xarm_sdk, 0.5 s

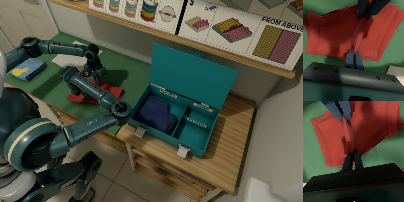R 383 -28 810, 19 3 -98, 15 -99 0, 8. L 483 -14 808, -12 -2 -99, -16 99 0, 5. Base. Camera 50 -686 1679, 48 33 -82, 57 -82 1
right.set_servo_cartesian([382.8, -28.1, 809.6, 179.9, -10.9, 8.6])
right.set_gripper_position(62)
left.set_servo_cartesian([483.0, -13.5, 808.4, 179.8, -6.8, -171.0])
left.set_gripper_position(35)
base.move(0.0, 0.0, 0.0)

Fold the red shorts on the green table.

right.set_servo_cartesian([382.2, -28.2, 787.2, 180.0, -10.8, 8.6])
right.set_gripper_position(42)
left.set_servo_cartesian([484.5, -14.4, 787.6, 180.0, -7.2, -171.5])
left.set_gripper_position(8)
base.move(0.3, 0.0, 0.0)
